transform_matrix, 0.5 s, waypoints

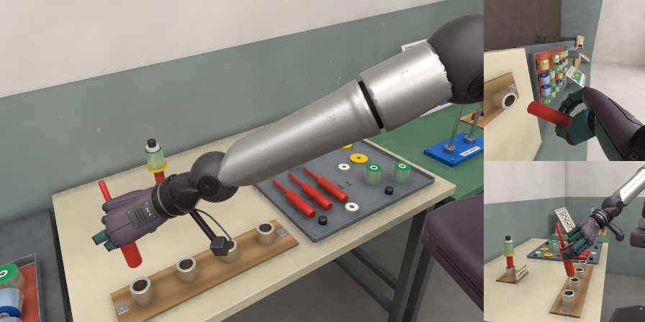R 212 739 191, 70 39 -60, -48 88 0, 22, tips 15 28 124, 24 65 125, 7 65 125, -10 43 56, -22 42 51. Base. Camera -308 597 628, 83 -14 -53, -21 -97 -7
matrix: -0.530 -0.480 0.699 0.212 -0.286 0.877 0.385 0.739 -0.798 0.004 -0.602 0.191; gripper: 0.022; thumb: 0.015 0.028 0.124; index: 0.024 0.065 0.125; middle: 0.007 0.065 0.125; ring: -0.010 0.043 0.056; little: -0.022 0.042 0.051
base: 0.000 0.000 0.000

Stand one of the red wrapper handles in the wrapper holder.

matrix: -0.507 -0.484 0.713 0.210 -0.279 0.875 0.395 0.745 -0.815 0.001 -0.579 0.165; gripper: 0.007; thumb: 0.019 0.051 0.116; index: 0.022 0.054 0.121; middle: 0.006 0.054 0.121; ring: -0.011 0.043 0.056; little: -0.021 0.041 0.052
